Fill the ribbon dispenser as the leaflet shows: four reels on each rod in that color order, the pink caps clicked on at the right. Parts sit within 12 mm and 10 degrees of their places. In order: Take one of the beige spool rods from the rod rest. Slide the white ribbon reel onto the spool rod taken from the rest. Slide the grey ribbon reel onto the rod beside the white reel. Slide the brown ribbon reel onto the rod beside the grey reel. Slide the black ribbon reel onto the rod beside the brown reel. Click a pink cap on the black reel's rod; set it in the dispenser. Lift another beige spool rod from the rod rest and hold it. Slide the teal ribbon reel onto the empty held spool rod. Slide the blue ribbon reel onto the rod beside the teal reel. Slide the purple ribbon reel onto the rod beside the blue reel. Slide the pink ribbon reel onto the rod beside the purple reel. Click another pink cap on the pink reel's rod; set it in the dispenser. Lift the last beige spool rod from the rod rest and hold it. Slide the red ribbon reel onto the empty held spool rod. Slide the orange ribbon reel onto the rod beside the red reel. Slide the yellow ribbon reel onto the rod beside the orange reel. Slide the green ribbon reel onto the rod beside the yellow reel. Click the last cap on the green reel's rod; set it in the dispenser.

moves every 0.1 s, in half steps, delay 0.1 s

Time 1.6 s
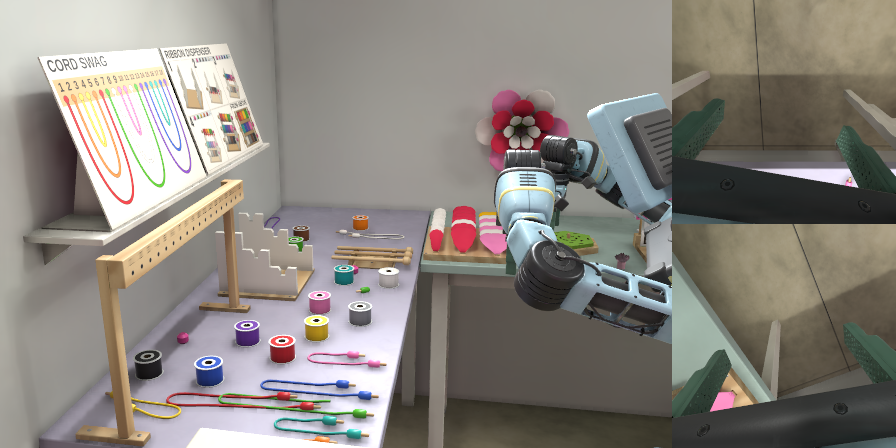C516 R642625661499600500458499409110e701606699 L598619586500600500458500409110e592600517

hold
R500496500 L500496500
R500488500e499492499 L500488500e503488500
R501476499e500480497 L501476499e504476499
R501466499e503468497 L501464499e507466499
R500458500e501462496 L501458499e508460500
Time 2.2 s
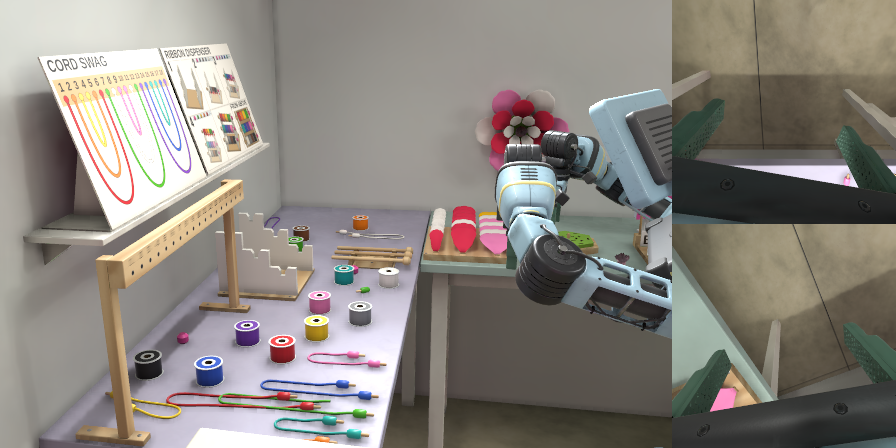C516 R642621661499600500458499409110e700604699 L598615586500600500458500409110e592597517

R500452500e501458496 L500454500e509458503
R500454500501500501500e503456494 L500452500501500501500e508456500
R500462500e504462496 L500462500e506462500
R500462500e503464497 L500464500e506464500
R500464500e503464497 L499464501e506462500
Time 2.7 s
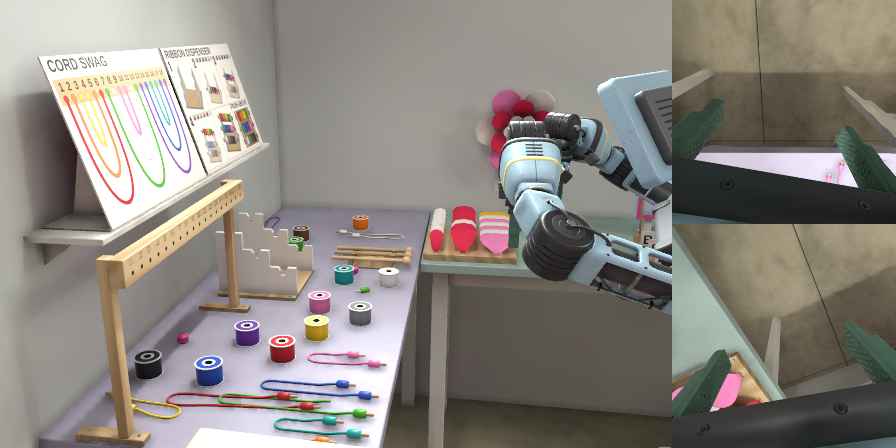C516 R642608661498600500458500409110e701590697 L598602585499600501458501409110e595584517

R500462500e503462497 L500462500e506460500
R500454500e504456496 L500454500e507456501
R500456500e504456496 L500456500e507456501
R500458500e504458496 L501458501e508456500
R500464500e503464497 L500464500e506462500
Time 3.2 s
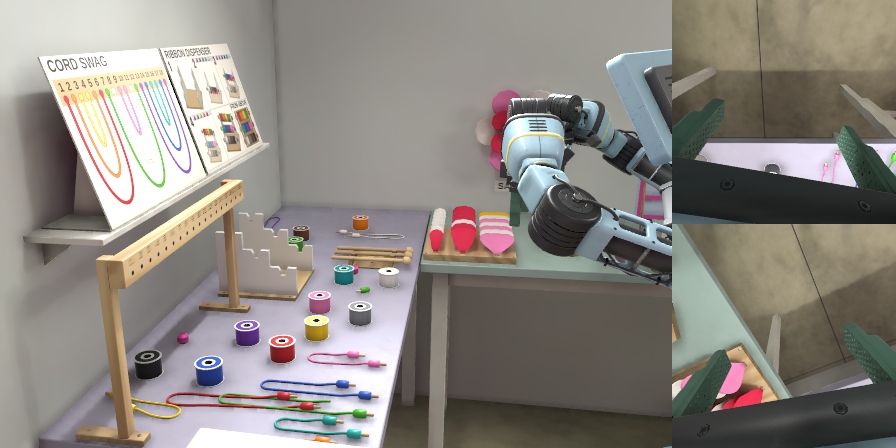C516 R642598661498600500458500409110e702581696 L598592585499600501458501409110e596574517

R500462500e503464497 L500462500e506462500
R500458500e504460496 L500458500e507458499
R500462500e504462496 L501462499e507462499
R501466499e503468497 L501466499e506466500
R500462500e504464496 L500464500e507462501
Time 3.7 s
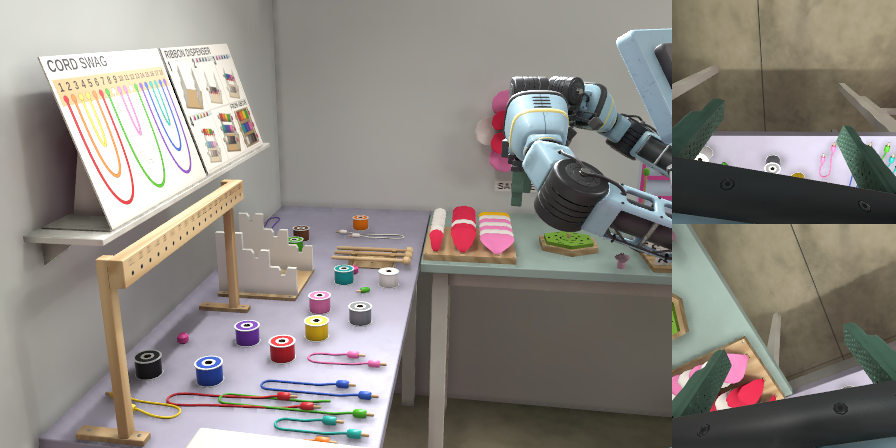C516 R642587661498600500458500409110e703570695 L599581585499600501458501409110e598563516

R500464500e504466496 L500466500e506464500
R500466500e504466496 L500466500e508464500
R500468500e504468496 L500466500e508466500
R500472500e504472496 L500472500e507472501
R500474500e504474496 L499476501e507472501
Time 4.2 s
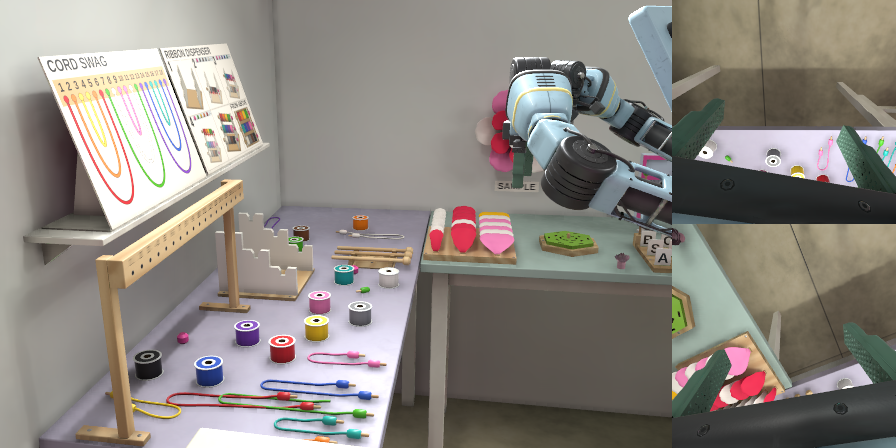C516 R642578661498600500458500409110e703560694 L599572585500600501458501409110e600554516

R499482501e503480494 L497482500e508476500
R499494501499500499500e504486496 L497494500499500499500e506484497
R497500500 L499500501
L499508501
R500500500 L500500500
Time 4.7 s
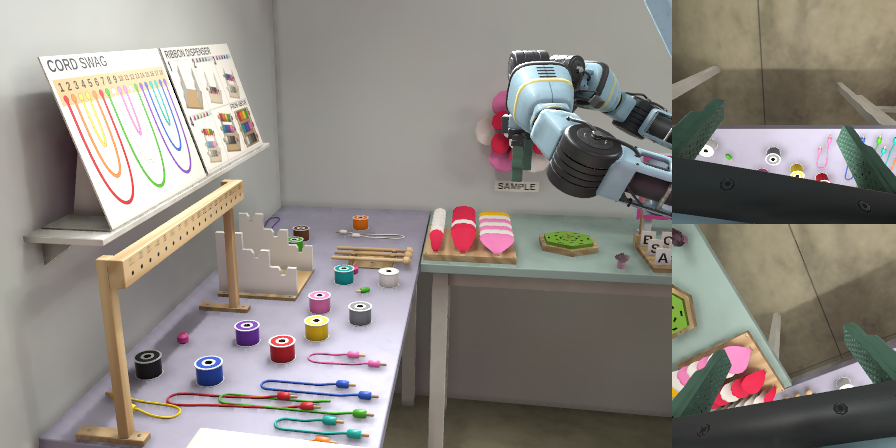C516 R642576661499600500458499409110e704556693 L598570586500600500458500409110e602549516

hold
hold
E509507
E532526
E559549
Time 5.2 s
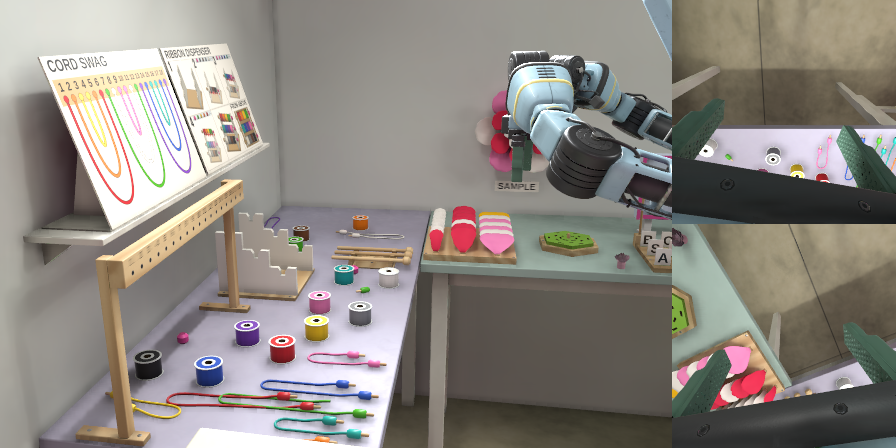C516 R642575661499600500458499409110e704556693 L598569586500600500458500409110e602549516

E576563
E572559
E548539
hold
hold
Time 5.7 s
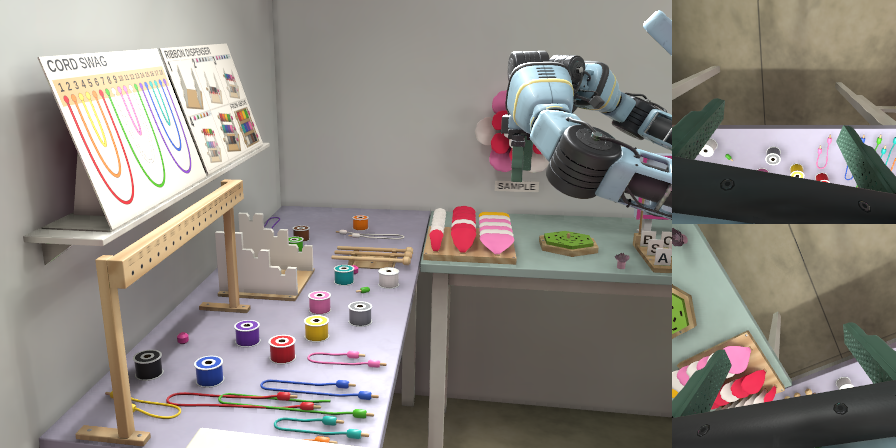C516 R642575661499600500458499409110e704556693 L598569586500600500458500409110e602549516

hold
hold
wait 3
B504499500
B511499500
B518498500
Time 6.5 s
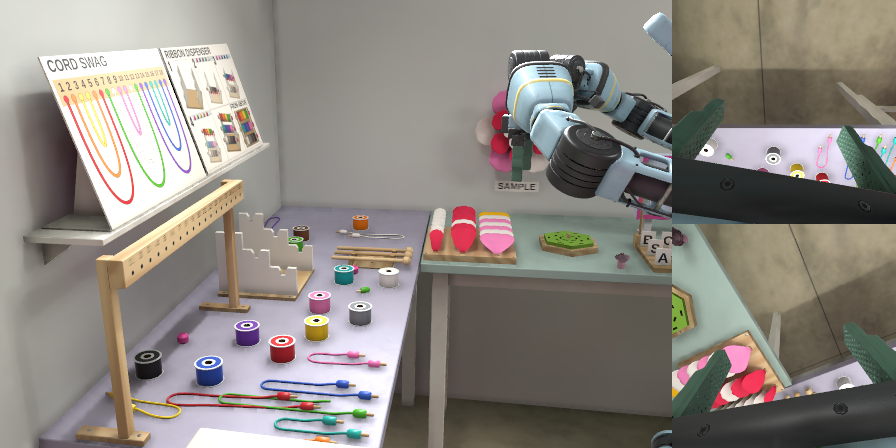C516 R641575662499600500458499409110e703556694 L597569586500600501458500409110e600549517

B525497499
B532496499
B539495499
B544494499
B549494499
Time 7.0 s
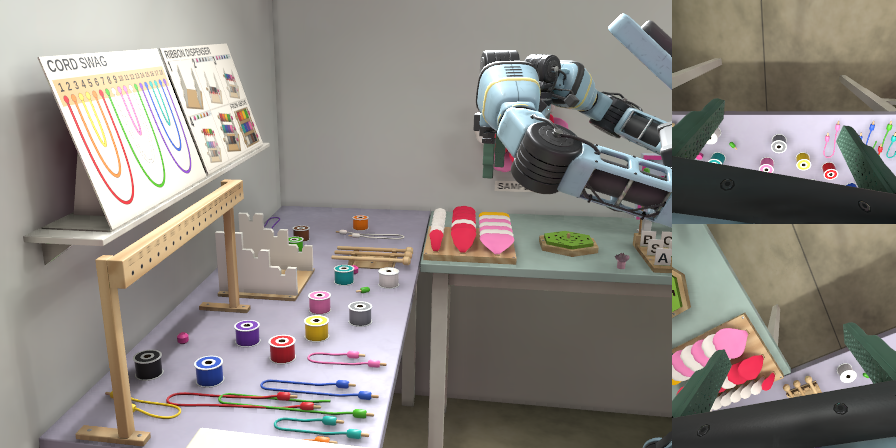C516 R627575671499600500458499409110e691556701 L583569595500600501458500409110e589549525

B554493499
B558492499
B562492499
B566492499
B569491498
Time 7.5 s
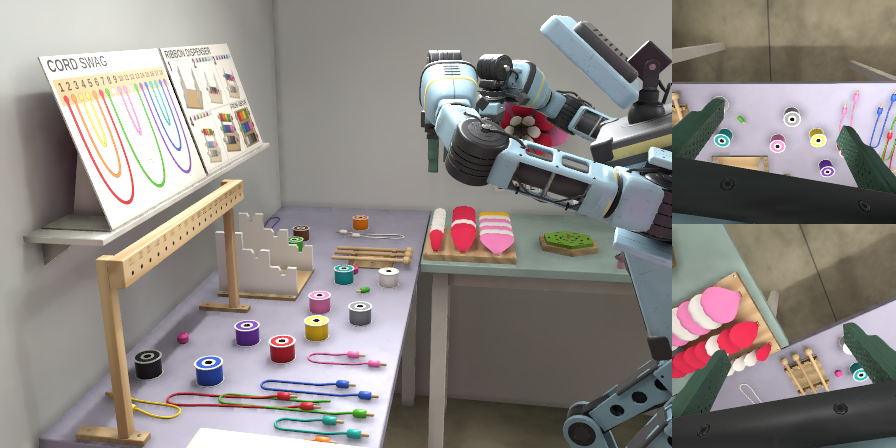C516 R601575688499600500458499409110e666556717 L557569613500600500457500410110e563549541

B570491498
B571491499
B571491499
B570491498
B569491498
